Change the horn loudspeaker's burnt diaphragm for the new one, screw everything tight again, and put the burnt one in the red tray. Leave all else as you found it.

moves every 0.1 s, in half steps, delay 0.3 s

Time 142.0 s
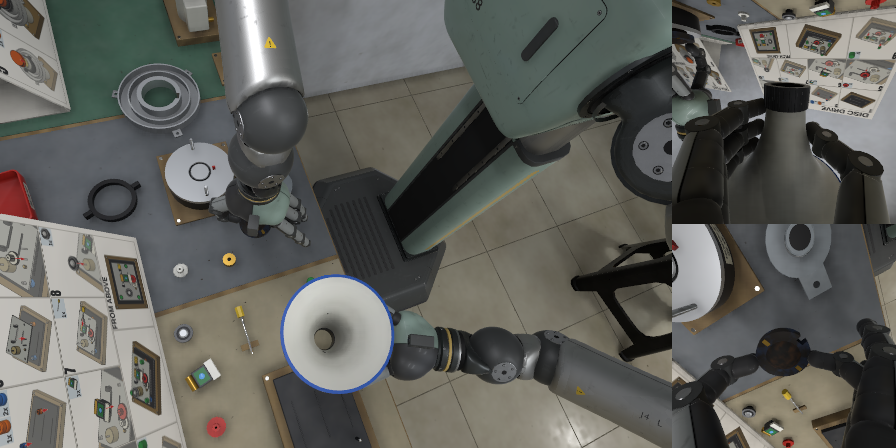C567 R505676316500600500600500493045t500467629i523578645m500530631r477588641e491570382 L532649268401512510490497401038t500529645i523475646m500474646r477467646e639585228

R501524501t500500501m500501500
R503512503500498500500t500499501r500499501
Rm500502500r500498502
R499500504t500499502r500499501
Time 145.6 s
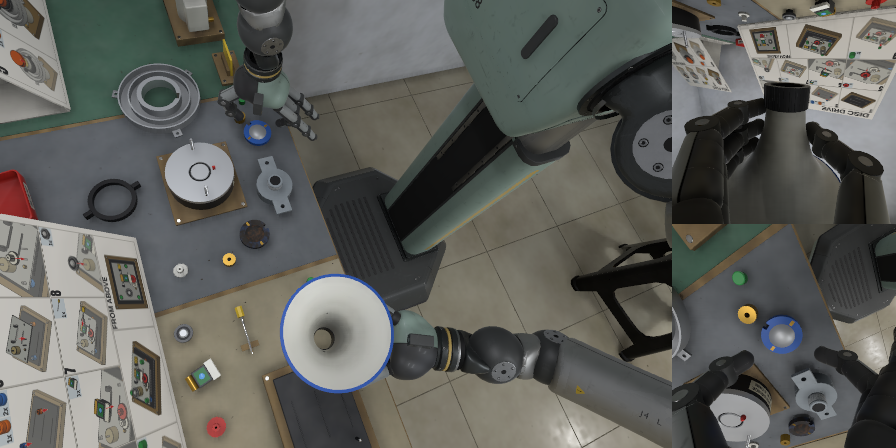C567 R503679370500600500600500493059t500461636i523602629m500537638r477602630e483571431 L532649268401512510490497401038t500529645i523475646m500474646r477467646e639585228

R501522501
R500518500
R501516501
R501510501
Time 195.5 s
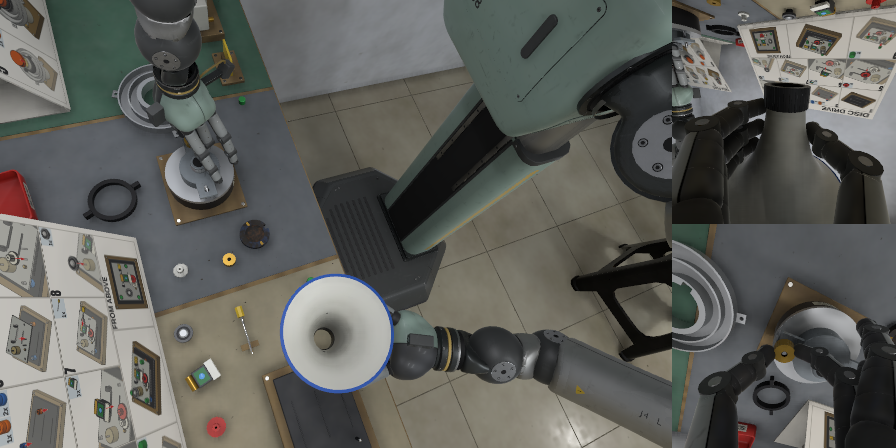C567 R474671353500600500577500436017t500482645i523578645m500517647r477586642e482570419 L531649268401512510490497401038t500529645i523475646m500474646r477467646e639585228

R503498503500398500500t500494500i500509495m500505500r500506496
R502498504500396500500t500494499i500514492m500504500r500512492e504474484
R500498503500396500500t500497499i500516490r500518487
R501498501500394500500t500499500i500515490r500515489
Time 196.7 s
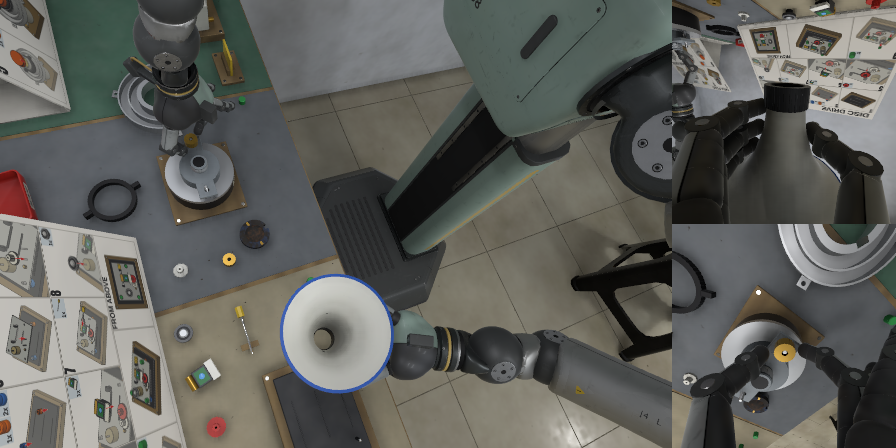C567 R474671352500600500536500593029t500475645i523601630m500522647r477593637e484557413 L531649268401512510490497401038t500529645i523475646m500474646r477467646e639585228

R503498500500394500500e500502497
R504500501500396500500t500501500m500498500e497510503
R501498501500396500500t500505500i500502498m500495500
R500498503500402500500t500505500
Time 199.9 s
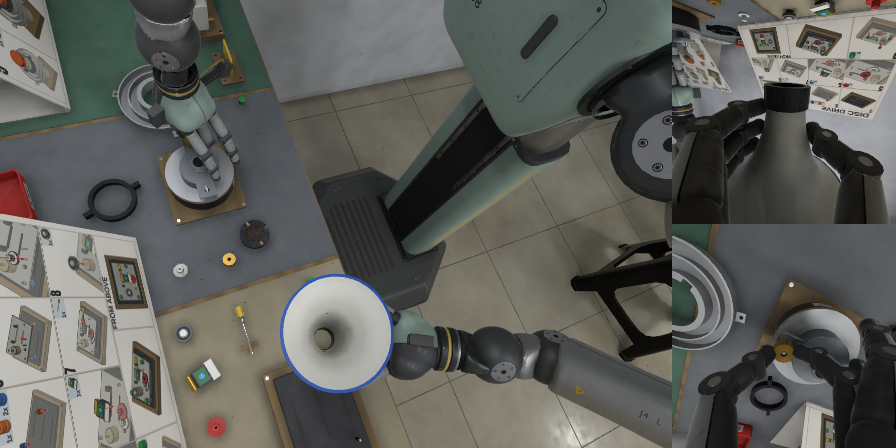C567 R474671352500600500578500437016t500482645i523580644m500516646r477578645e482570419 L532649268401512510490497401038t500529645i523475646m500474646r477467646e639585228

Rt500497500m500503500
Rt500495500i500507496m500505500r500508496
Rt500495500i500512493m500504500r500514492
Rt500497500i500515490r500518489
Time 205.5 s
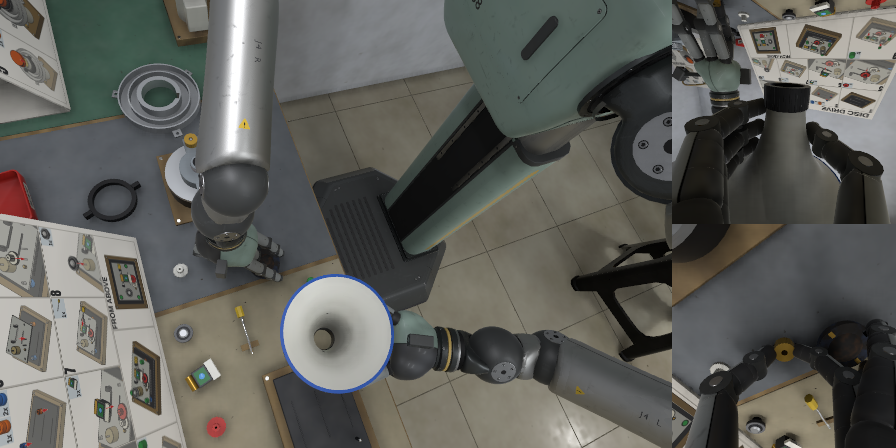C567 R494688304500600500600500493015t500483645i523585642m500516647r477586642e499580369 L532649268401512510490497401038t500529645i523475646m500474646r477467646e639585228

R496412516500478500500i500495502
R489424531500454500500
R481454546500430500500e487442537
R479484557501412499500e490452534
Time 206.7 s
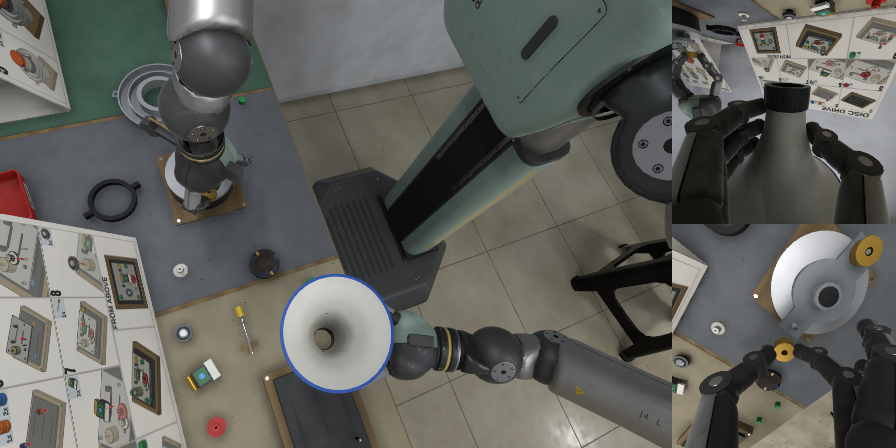C567 R485666327500600500534500594015t500483645i523579644m500516647r477584643e492552388 L531649268401512510490497401038t500529645i523475646m500474646r477467646e639585228

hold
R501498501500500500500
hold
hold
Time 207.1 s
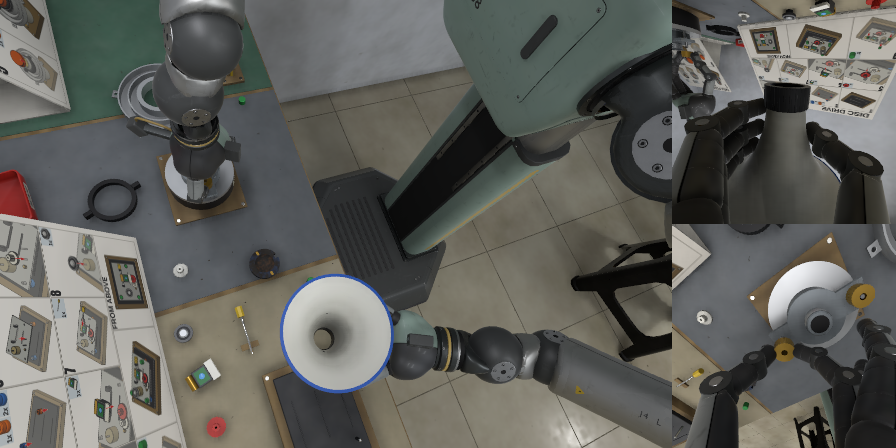C567 R483667331500600500514500599015t500483645i523579644m500516647r477584643e490551392 L531649268401512510490497401038t500529645i523475646m500474646r477467646e639585228

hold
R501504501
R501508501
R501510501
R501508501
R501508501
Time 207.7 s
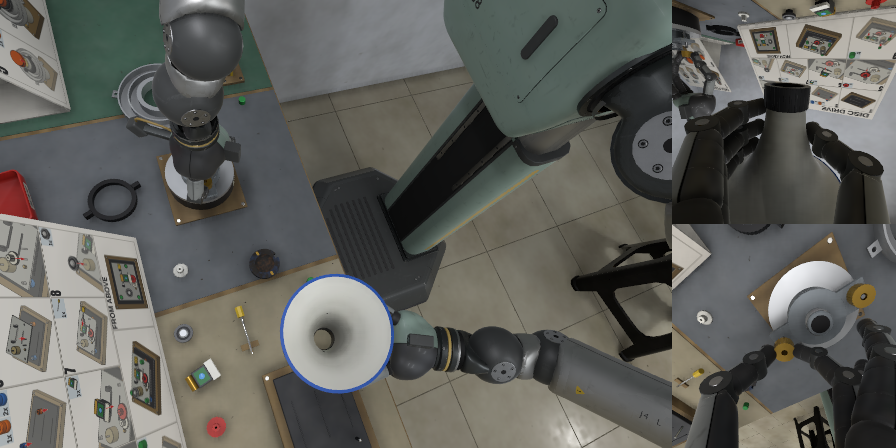C567 R483667331500600500514500599015t500483645i523579644m500516647r477584643e490551392 L532649268401512510490497401038t500529645i523475646m500474646r477467646e639585228

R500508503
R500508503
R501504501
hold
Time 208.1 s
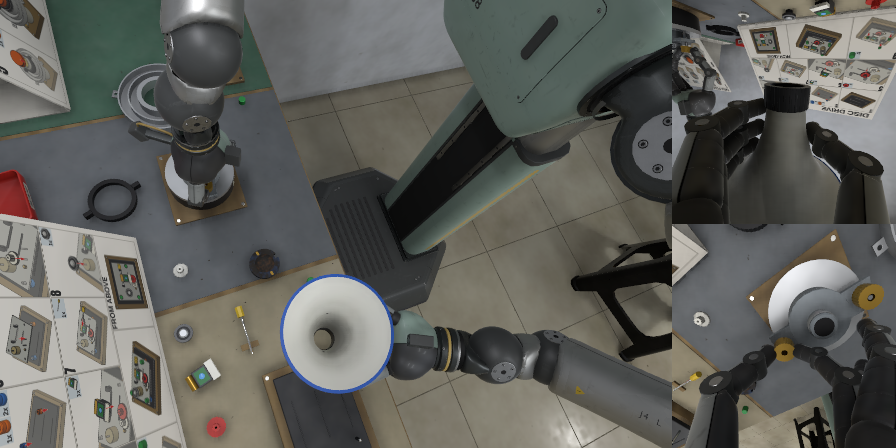C567 R483669330500600500514500599015t500483645i523579644m500516647r477584643e490553391 L532649268401512510490497401038t500529645i523475646m500474646r477467646e639585228

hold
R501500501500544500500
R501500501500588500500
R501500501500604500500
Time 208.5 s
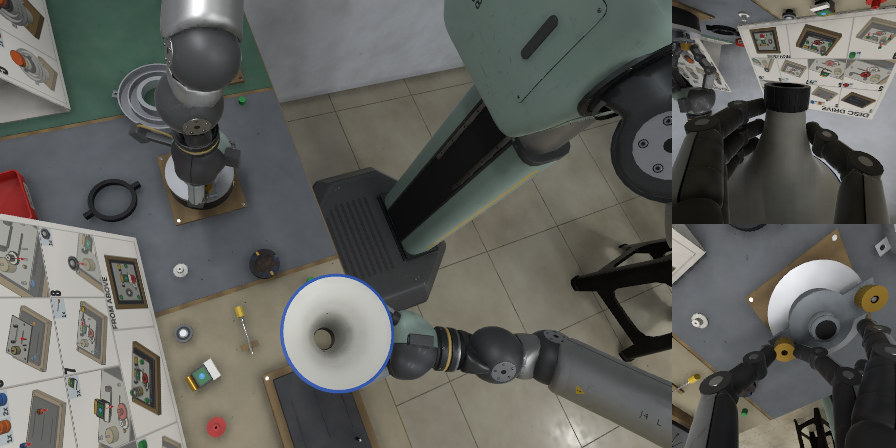C567 R483671330500600500514500599015t500483645i523579644m500516646r477584643e490554391 L532649268401512510490497401038t500529645i523475646m500474646r477467646e639585228

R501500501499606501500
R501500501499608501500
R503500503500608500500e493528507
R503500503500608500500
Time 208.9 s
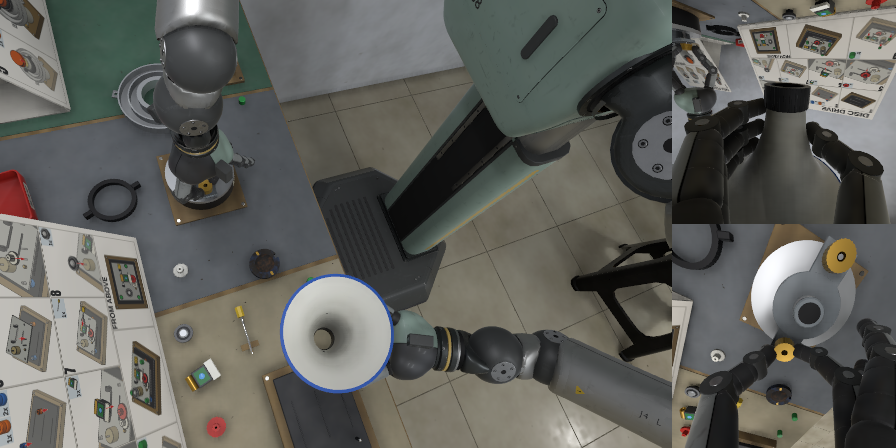C567 R483671330500600501568499573015t500484645i523579644m500516646r477584643e488558393 L531649268401512510490497401038t500529645i523475646m500474646r477467646e639585228

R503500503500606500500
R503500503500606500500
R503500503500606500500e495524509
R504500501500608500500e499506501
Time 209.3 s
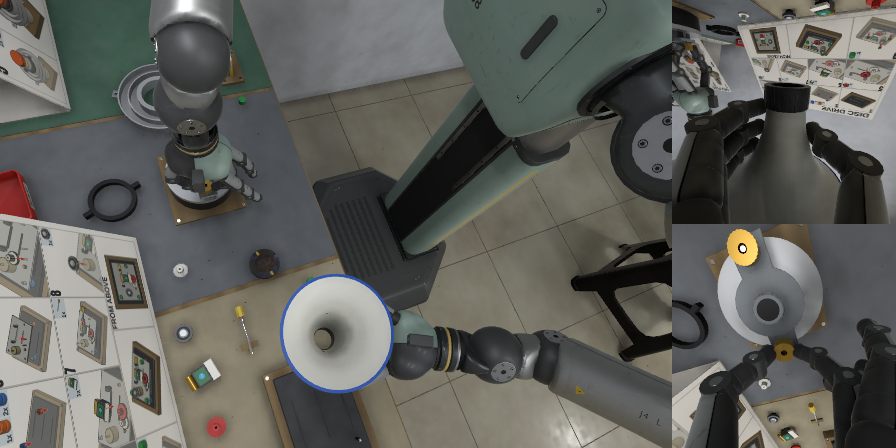C567 R483671330500600500600500501015t500483645i523579644m500516646r477584643e486565396 L531649268401512510490497401038t500529645i523475646m500474646r477467646e639585228

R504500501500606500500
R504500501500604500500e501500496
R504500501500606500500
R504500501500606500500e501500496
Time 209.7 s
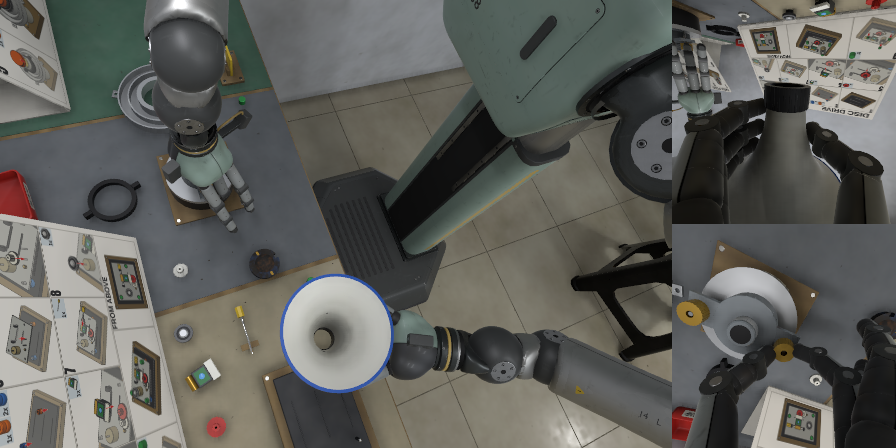C567 R483671330500600500571500429015t500483645i523579644m500515646r477584643e485569398 L531649268401512510490497401038t500529645i523475646m500474646r477467646e639585228

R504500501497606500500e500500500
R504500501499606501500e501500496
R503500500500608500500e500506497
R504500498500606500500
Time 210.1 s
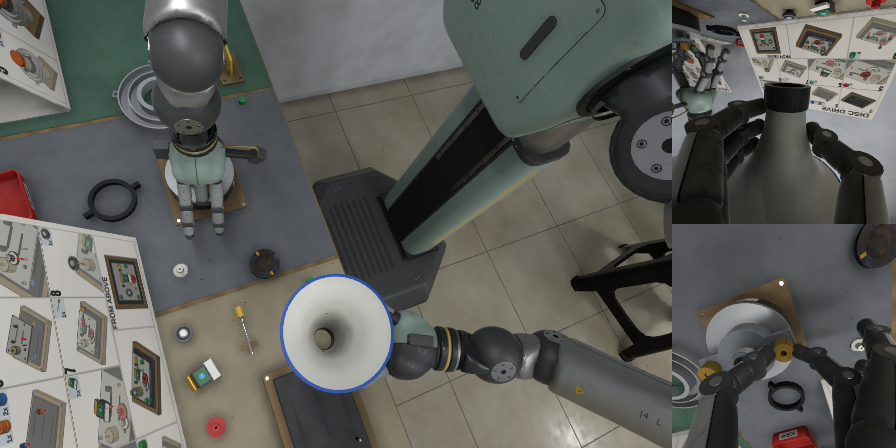C567 R483671330500600500499500400015t500483645i523579644m500515646r477584643e485570398 L531649268401512510490497401038t500529645i523475646m500474646r477467646e639585228

R504500498499600499500t500510497m500486495r500504498e500520500
R503500500499562499500t500503499m500495499r500501499
Rt500499500m500501500r500499500
Rr500499501
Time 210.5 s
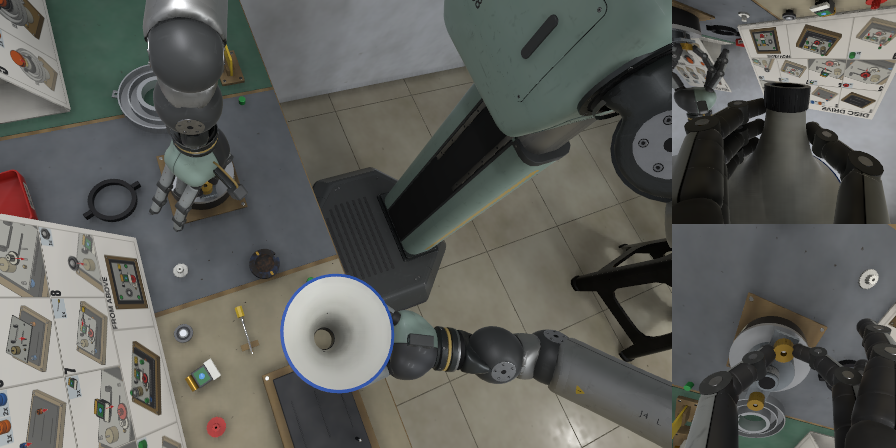C567 R483671331500600500428500430015t500483645i523579644m500515646r477584643e485571398 L532649268401512510490497401038t500529645i523475646m500474646r477467646e639585228

R503500500499490501500t500499500
R501500501499454501500m500500499
R502498504500414500500t500497500i500504498m500503500r500502499
R502498504500396500500t500494499i500511494m500506500r500508495
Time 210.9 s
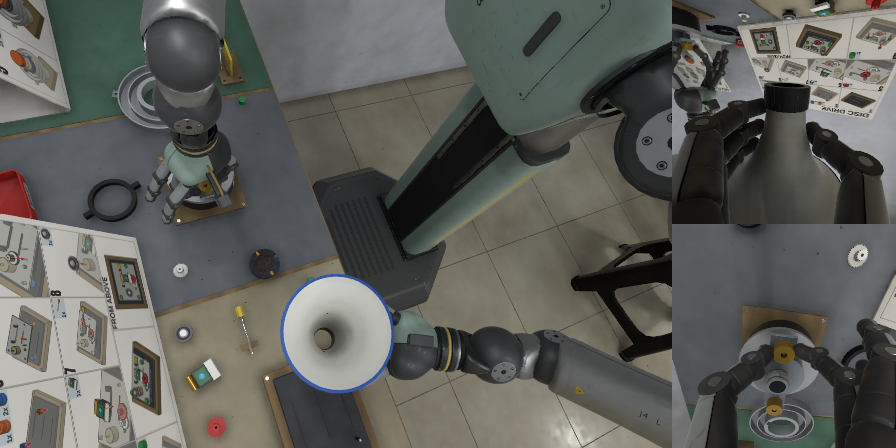C567 R483671330500600500417500444018t500481645i523579644m500517647r477585643e485572399 L532649268401512510490497401038t500529645i523475646m500474646r477467646e639585228

R500498503500394500500t500494499i500517490m500506500r500512491e507470487
R500498503500394500500t500497499i500516490m500503500r500508494
R500496503500392500500t500499500i500513491r500511491
R500496503500394500500i500508494e508470486
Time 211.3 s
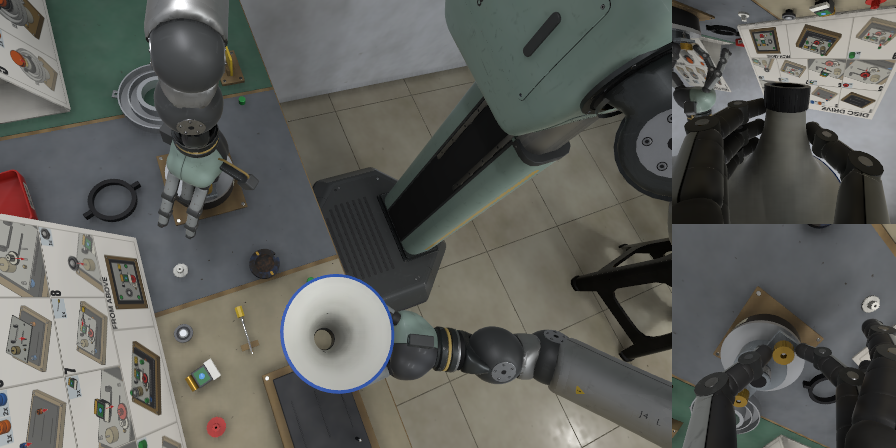C567 R483671330500600500465500406026t500477645i523585641m500521646r477589640e485570398 L532649268401512510490497401038t500529645i523475646m500474646r477467646e639585228

R500500503500396500500
R503498503500396500500i500502498r500506495
R501498501499394499500r500503498e511470486
R501498501500394500500i500501499r500504496
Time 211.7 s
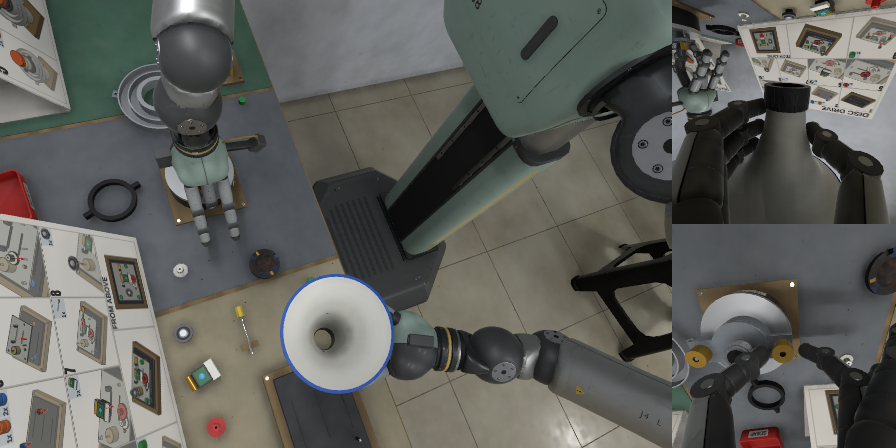C567 R483671330500600500543500410029t500476645i523601631m500523646r477597634e486563395 L531649268401512510490497401038t500529645i523475646m500474646r477467646e639585228

R501498501500394500500
R503498503500392500500e507488490
R502498504499394499500e500500500
R499498504499394499500e500498500
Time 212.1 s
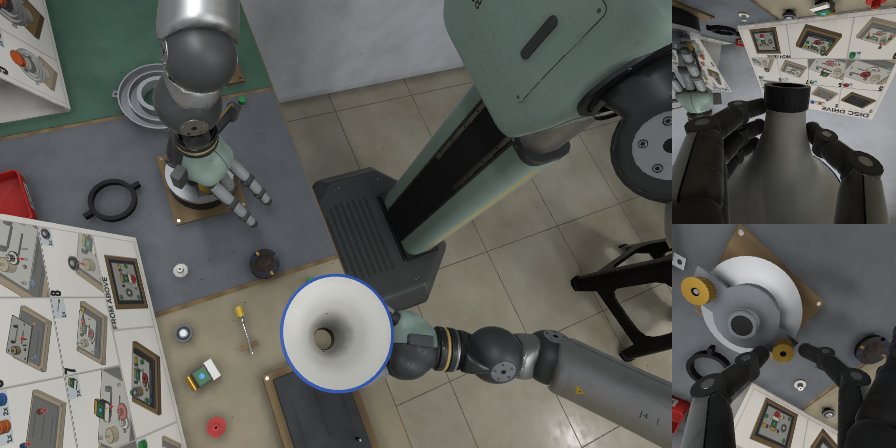C567 R483671330500600501594500467030t500475645i523602629m500523646r477601631e489556392 L531649268401512510490497401038t500529645i523475646m500474646r477467646e639585228

R499498504499394501500e500500500
R500498503499394501500e501498499
R501498501500394500500t500502500m500499500e501502496
R503498500500396500500t500505500m500495500e500504497
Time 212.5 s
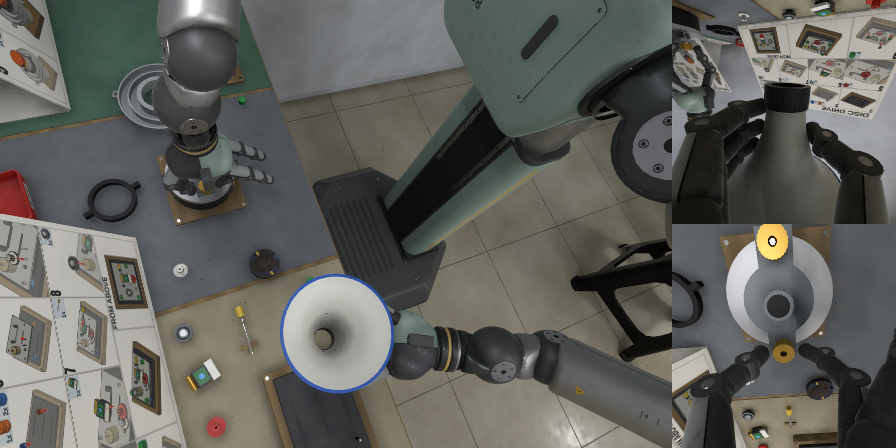C567 R483671331501600500590499544030t500475645i523603629m500523646r477602629e490554391 L531649268401512510490497401038t500529645i523475646m500474646r477467646e639585228

R503500503500402500500e500504497
R502498504500438500500t500505500m500495500
R500498503500478500500t500505500m500495500
R501498501t500505500m500495500
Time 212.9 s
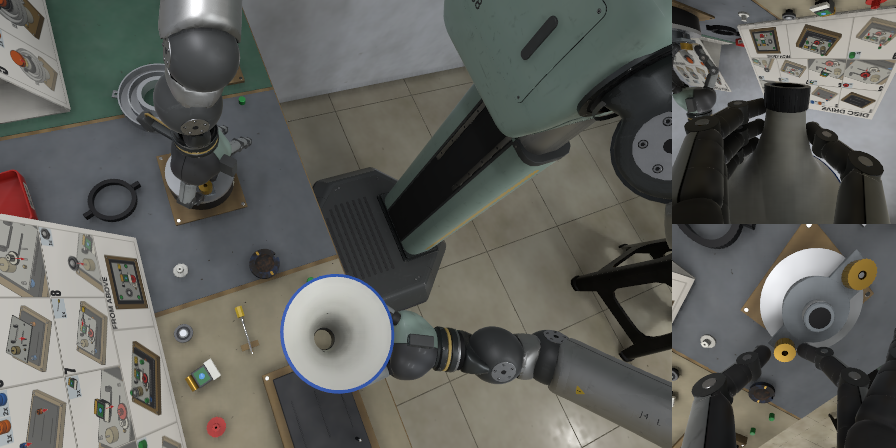C567 R483671330500600500532500595025t500478645i523603629m500520646r477602629e490554391 L532649268401512510490497401038t500529645i523475646m500474646r477467646e639585228

Rt500501500m500499500
R501498501499508501500t500504498i500498502m500493497r500498502
R501500501499544501500t500508496i500494505m500486494r500496504
R501500501500584500500t500511495m500481492r500494505
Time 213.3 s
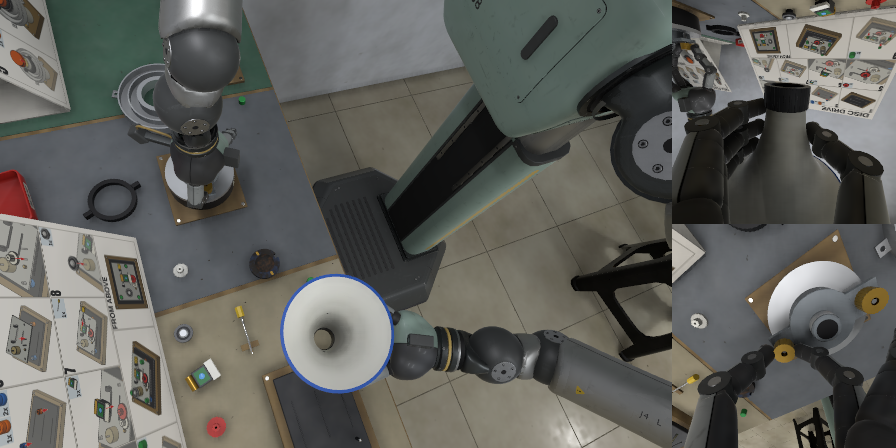C567 R483671330500600501514499599017t500482645i523603629m500517647r477602629e490554391 L532649268401512510490497401038t500529645i523475646m500474646r477467646e639585228

R500498503500604500500t500510496i500494505m500482493r500494505
R501498501500606500500i500494505r500494505
R501498501500606500500i500494505r500494505
R503496503500608500500i500493505r500493505e492526512
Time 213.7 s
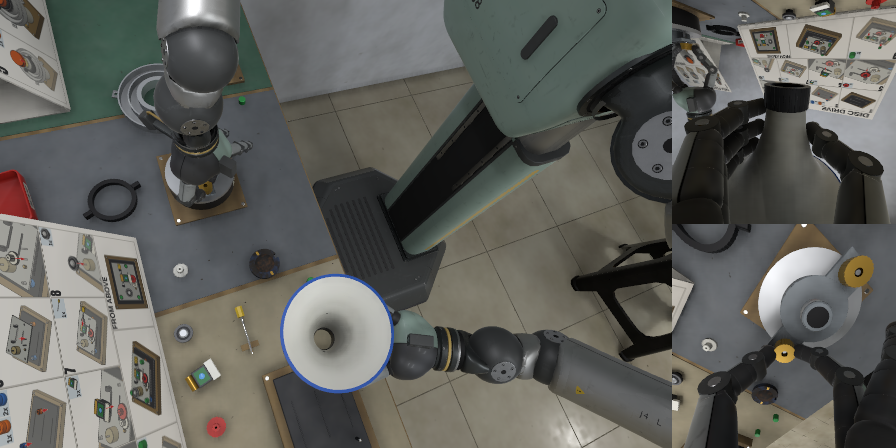C567 R483671330500600501553500585015t500483644i523597633m500516646r477598633e489557393 L531649268401512510490497401038t500529645i523475646m500474646r477467646e639585228

R502496504499606501500t500510496
R503498503500606500500
R501498501500608500500i500498501r500496502
R501498501500606500500e497524503
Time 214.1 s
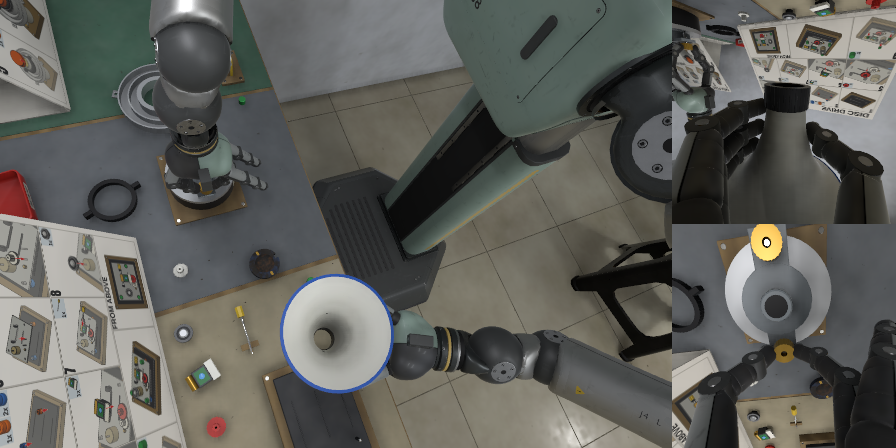C567 R483671330500600500598500522015t500483644i523590639m500516646r477591639e486564396 L531649268401512510490497401038t500529645i523475646m500474646r477467646e639585228

R503498503500606500500t500511496i500498501r500496502e501504496
R501498501500606500500i500497502r500495503
R501498501500608500500e501500496
R503498503500606500500e501498496
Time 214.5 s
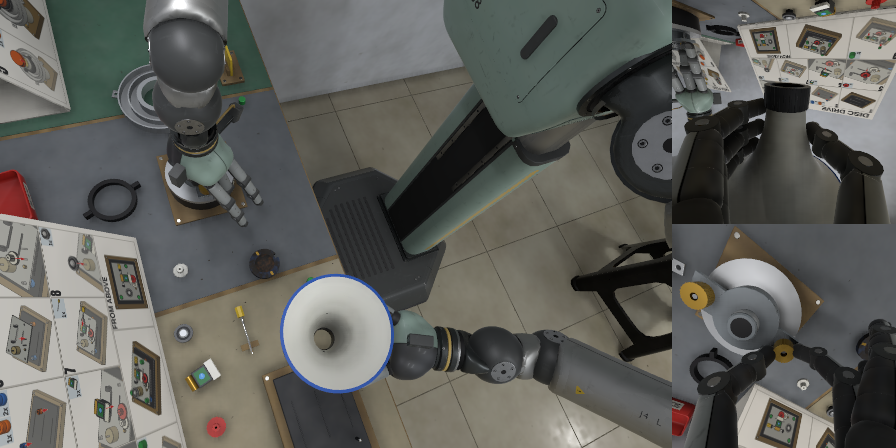C567 R483671330500600500584500445015t500483644i523587641m500515646r477586641e485570398 L531649268401512510490497401038t500529645i523475646m500474646r477467646e639585228

R503498503499606501500e500500500
R503498503499608501500e500504500
R503498503500606500500e501500496
R504498501500606500500e500504497
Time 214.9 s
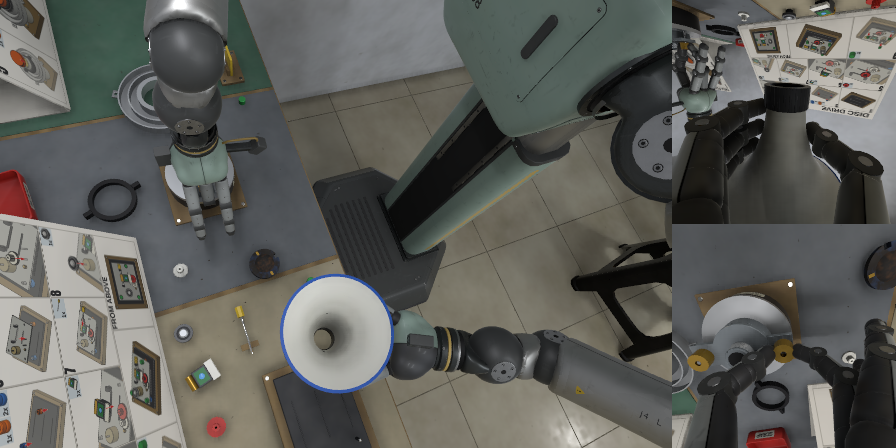C567 R483671330500600500519500402015t500482644i523585642m500515646r477582644e485570398 L531649268401512510490497401038t500529645i523475646m500474646r477467646e639585228

R503498500500606500500e500512497
R503498500499600499500t500508497i500501499m500488495
R503498503499562499500t500503499i500501500m500496499
R503498503500522500500t500499500i500501500m500501500
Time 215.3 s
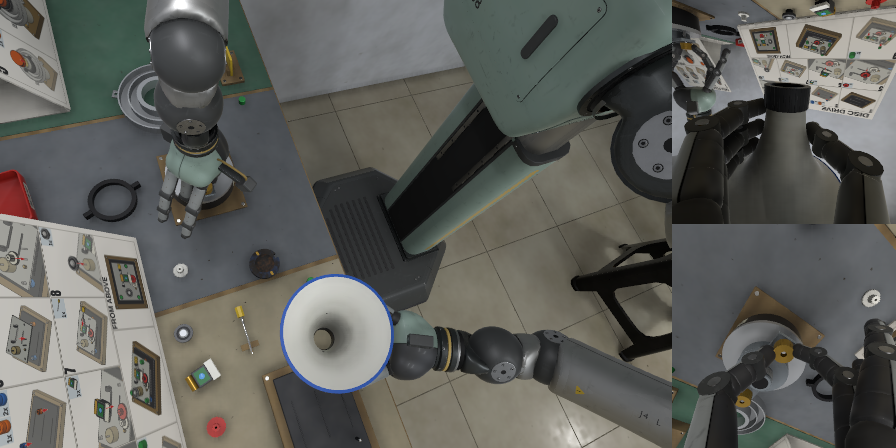C567 R483671330500600500443500418015t500482644i523585643m500515646r477581644e485570398 L531649268401512510490497401038t500529645i523475646m500474646r477467646e639585228

hold
R503498500500490500500t500499500i500499501
R501498501500454500500t500499500m500500499
R502498504500416500500t500497500m500502500e503474494
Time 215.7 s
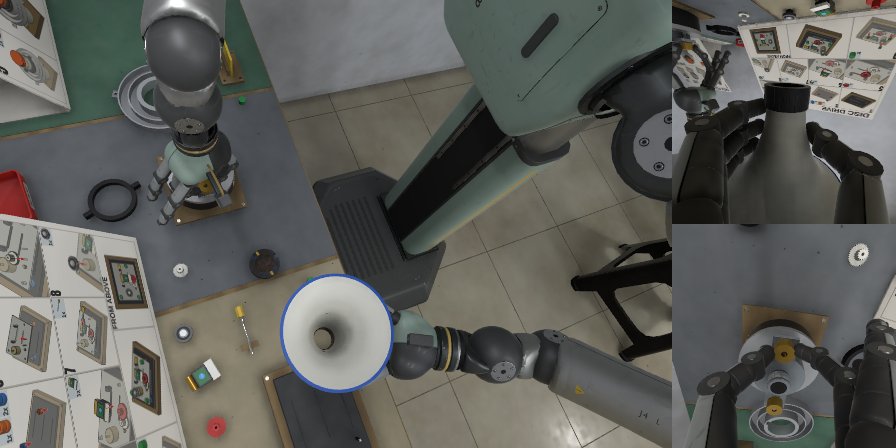C567 R483671331500600500417500444018t500482645i523586642m500517647r477581644e484573399 L531649268401512510490497401038t500529645i523475646m500474646r477467646e639585228

R502498504500398500500t500494500i500505496m500505500r500507496
R500498503500394500500t500494500i500510493m500506500r500512493
R500498503500394500500t500497500i500509494m500504500r500515490e505474489
R500500503499392499500i500511492m500501500r500513491
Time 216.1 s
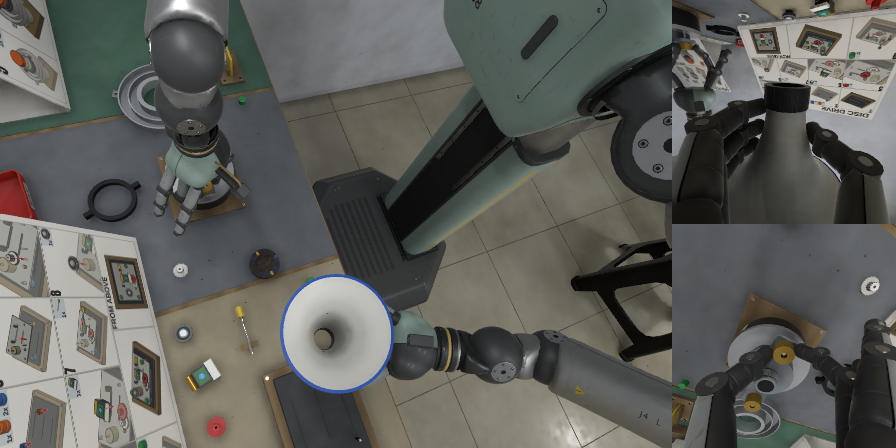C567 R483671330500600500447500415021t500480645i523585643m500519646r477582644e485570398 L532649268401512510490497401038t500529645i523475646m500474646r477467646e639585228

R500498503499394499500i500508493r500508493e507472490
R500498503500396500500r500506494
R500496503499394501500i500504496r500505496e511470483
R500498503499394501500i500507494
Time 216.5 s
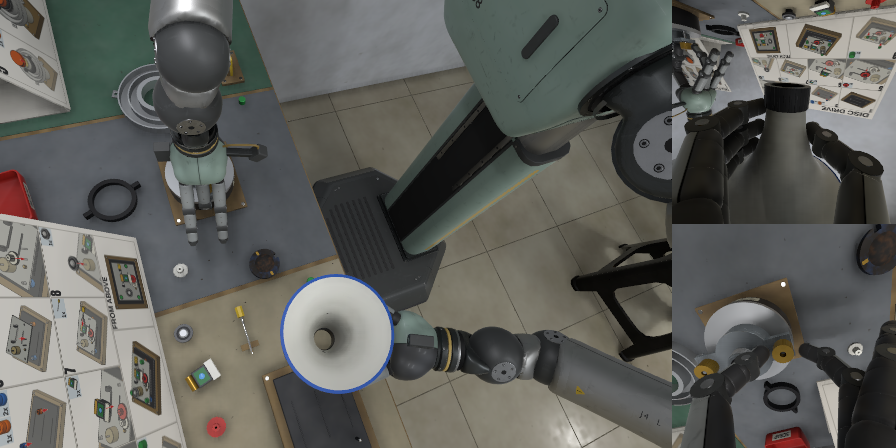C567 R483671330501600500524500403030t500476645i523597634m500523646r477597634e486565396 L532649268401512510490497401038t500529645i523475646m500474646r477467646e639585228

R500498503500394500500
R501498501500394500500
R501498501500394500500i500502498e508484488
R503498503500396500500e503496494
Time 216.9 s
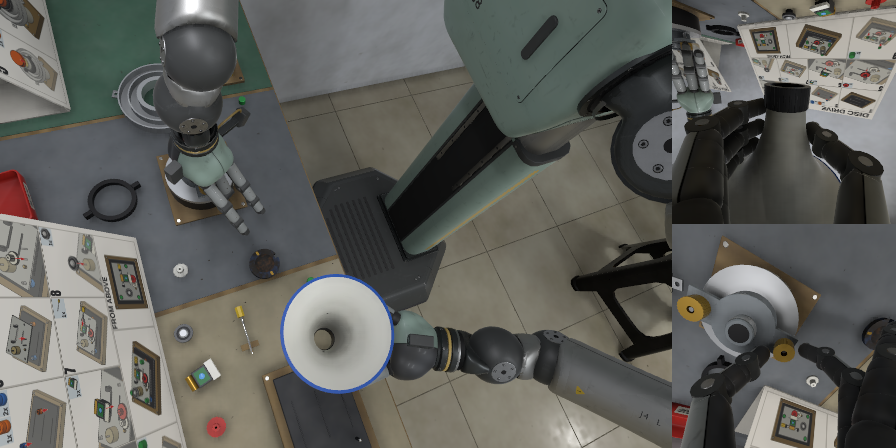C567 R483671330500600500586500449029t500476645i523599632m500523646r477603629e488558394 L532649268401512510490497401038t500529645i523475646m500474646r477467646e639585228

R502498504500396500500e503498494
R502500504500394500500e500502500
R500498503500394500500e501502496
R500498503500392500500t500501500m500499500e500502497
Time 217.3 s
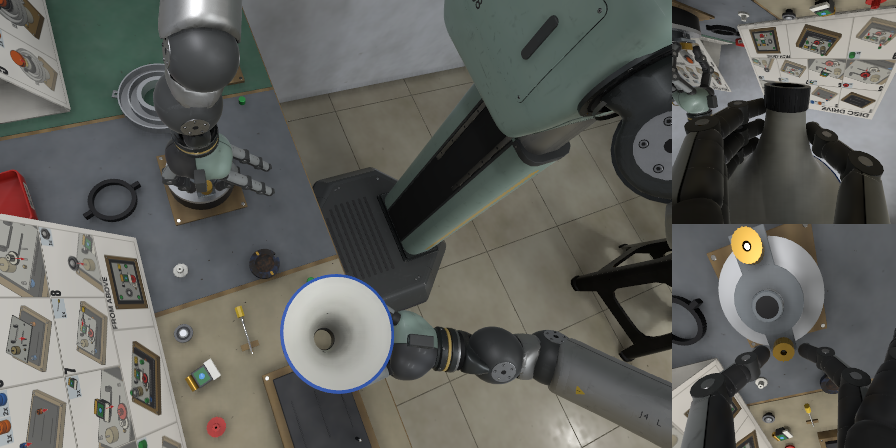C567 R483671330500600500597500526029t500476645i523603629m500523646r477603629e490555392 L532649268401512510490497401038t500529645i523475646m500474646r477467646e639585228

R501498501500394500500t500504500m500495500e500502497
R501500501500402500500e501502496
R501498501500438500500t500504500m500495500
R502498504500478500500t500504500m500495500
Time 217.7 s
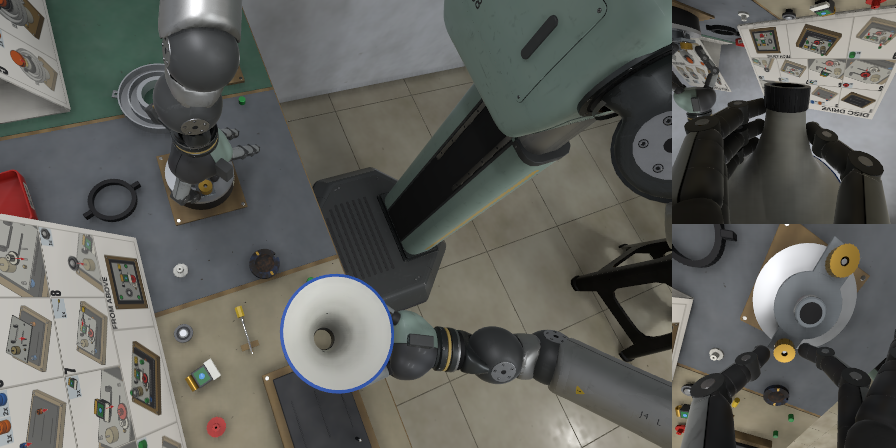C567 R483671331500600501549500587028t500476645i523603629m500522646r477603629e490554391 L531649268401512510490497401038t500529645i523475646m500474646r477467646e639585228

Rt500504500m500495500
Rt500504500m500501500
R501498501497508500500t500502499i500499501m500495498
R501498501499544499500t500506497i500495504m500488495r500497503
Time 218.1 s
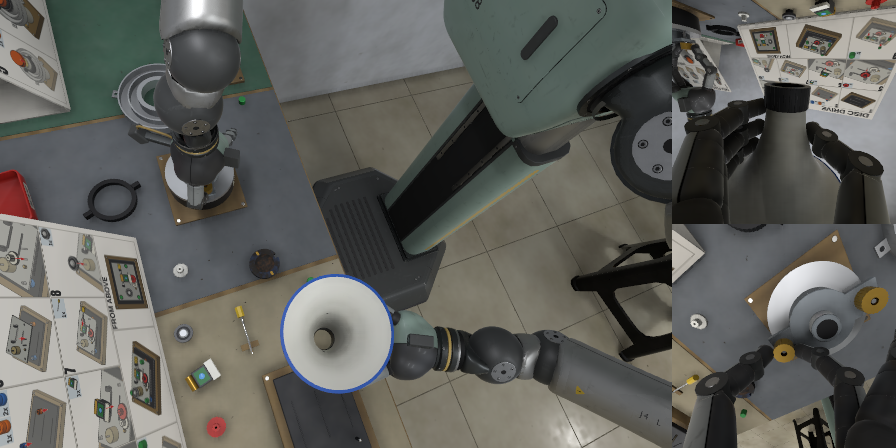C567 R483671331500600501514499599018t500481645i523603629m500517647r477603629e490554391 L532649268401512510490497401038t500529645i523475646m500474646r477467646e639585228

R502500504500584500500t500510496i500494505m500481492r500494505
R501498501500602500500i500494505r500494505
R501498501500606500500t500510496i500494505r500494505
R501500501500606500500i500494505r500494505
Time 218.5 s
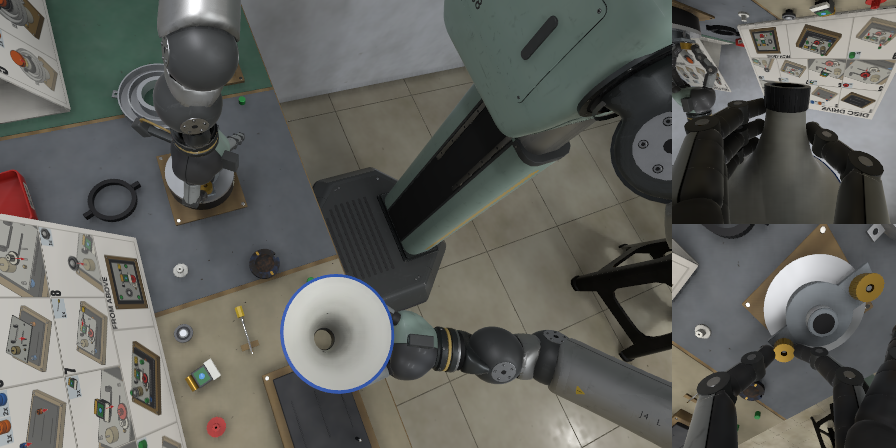C567 R483671331500600500535500593016t500482644i523600631m500516646r477601630e489555392 L532649268401512510490497401038t500529645i523475646m500474646r477467646e639585228

R501500501500608500500i500493505r500494505e493528507
R501498501500606500500i500493504r500494504
R501498501500606500500
R501500501500606500500i500495503r500497502
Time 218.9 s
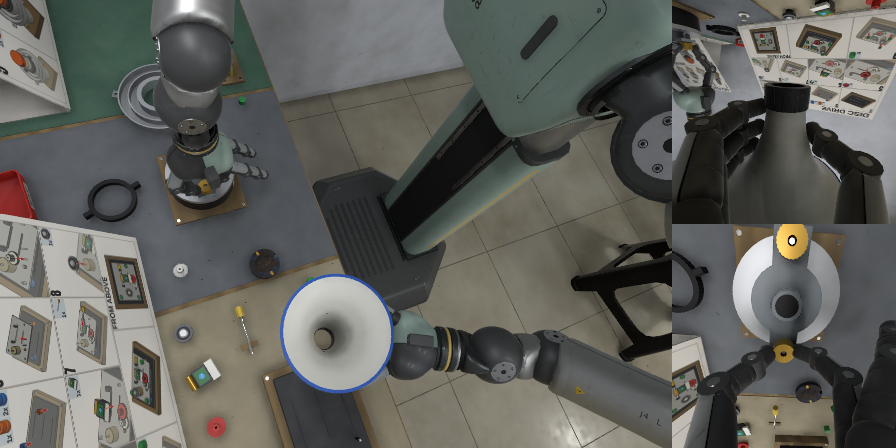C567 R483671330500600500592500540015t500483644i523594637m500515646r477594636e487563396 L531649268401512510490497401038t500529645i523475646m500474646r477467646e639585228

R501498501500608500500i500493504r500496502e497526503
R501498501500606500500e501502496
R501498501500606500500
R503498503500604500500i500497501m500484494r500496502e501500496
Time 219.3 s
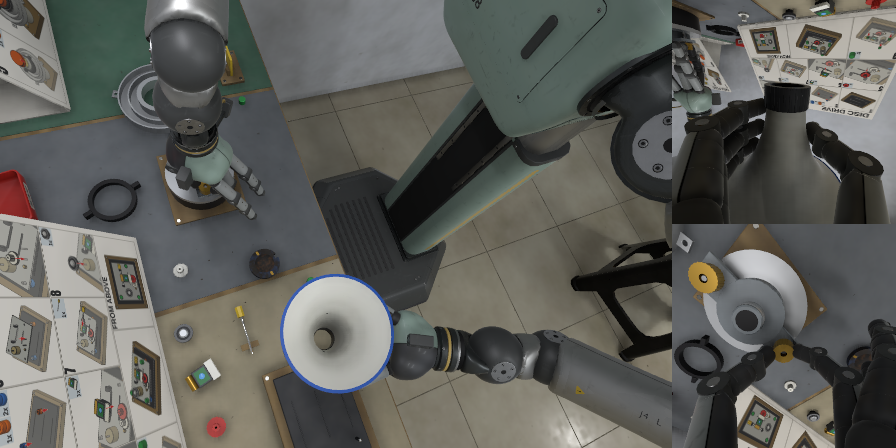C567 R483671330500600500593499462015t500482644i523586641m500515646r477589640e485569398 L531649268401512510490497401038t500529645i523475646m500474646r477467646e639585228

R500500503500608500500r500495502
R503500503500606500500i500498501r500495502e501502496
R503500503500608500500i500498501r500496502e501500496
R503498503500606500500e501498496
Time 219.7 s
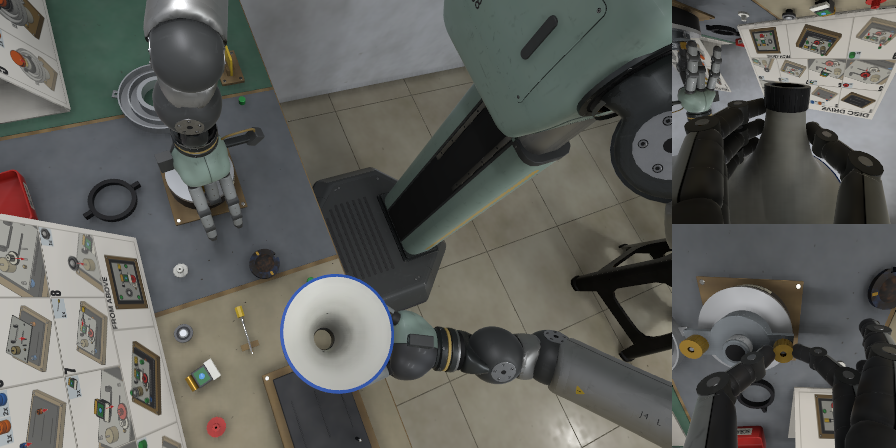C567 R483671330500600500539500408015t500482644i523580644m500515646r477584642e485570398 L531649268401512510490497401038t500529645i523475646m500474646r477467646e639585228

R503498503500608500500e501502496
R503500503500606500500
R503498503500600500500t500508497m500488495r500499500
R503498503500562500500t500503499m500496499
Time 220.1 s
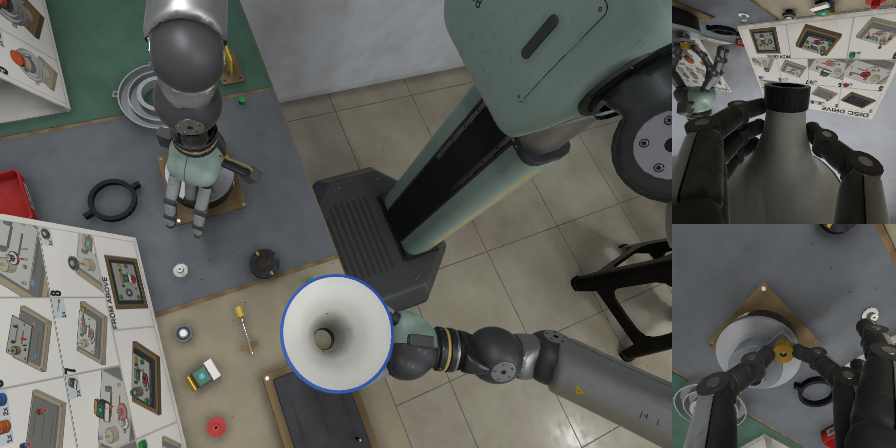C567 R483671330500600500460500408015t500482644i523578645m500515646r477579645e485570398 L531649268401512510490497401038t500529645i523475646m500474646r477467646e639585228

Rt500499500m500501500r500501500
hold
R501498501500490500500t500499500
R501500501500454500500t500499500m500500499e503484491
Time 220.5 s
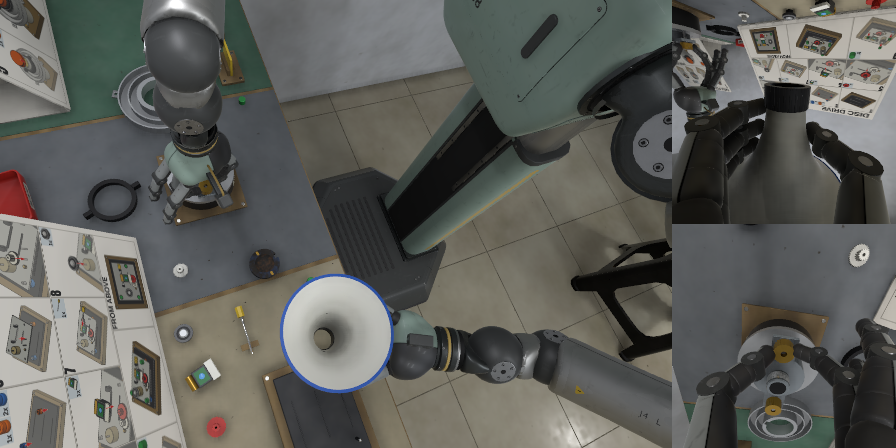C567 R483671331500600500417500444016t500482644i523578645m500516646r477578645e484574399 L531649268401512510490497401038t500529645i523475646m500474646r477467646e639585228

R501500501500416500500t500496500m500502500
R500498503500398500500t500495500m500504500
R500498503499394499500t500495500e504474493
R500498503499394499500t500498500i500507496m500503500r500506496
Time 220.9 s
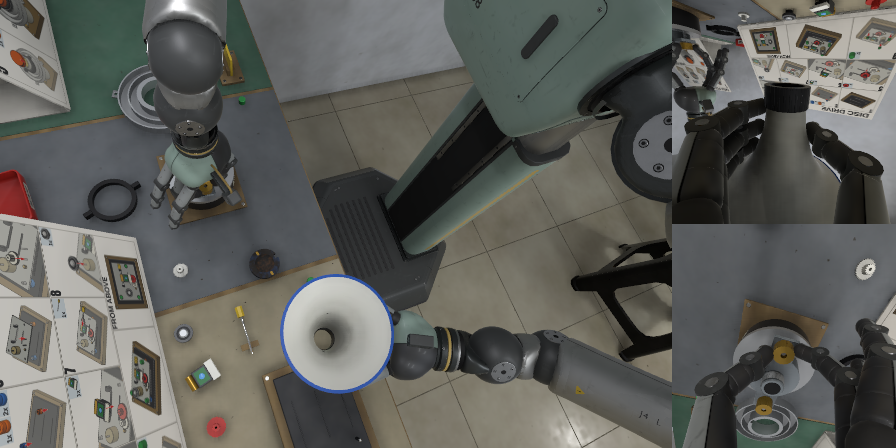C567 R483671330500600500432500427019t500480644i523578645m500517646r477580645e485572398 L532649268401512510490497401038t500529645i523475646m500474646r477467646e639585228

R500496503499394501500i500514492r500512493e508468486
R501498501499394501500i500514492r500514492
R501498501500394500500i500513491m500501500r500513491
R501500501500394500500i500511492r500510492e511472483
